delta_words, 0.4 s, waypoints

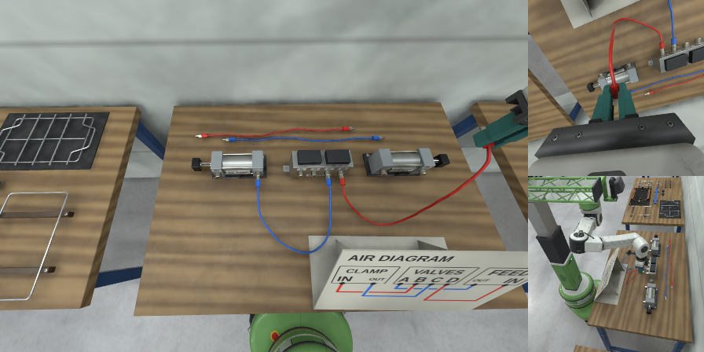R 440 320 201, -1 100 0, -99 -1 15, 14. Base. Head 0 69. Camera 1482, 0 93 36, 100 0 0

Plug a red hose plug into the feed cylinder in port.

R right 52 down 147 near 26 ccw 8 close 14 B500500500
